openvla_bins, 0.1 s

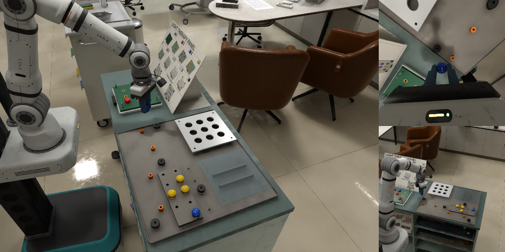R -173 -73 1089, -1 75 66, -40 60 -69, 25. Base. Camera 781, 1 -75 -66

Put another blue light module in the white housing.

121 116 142 128 128 128 0 128 128 128
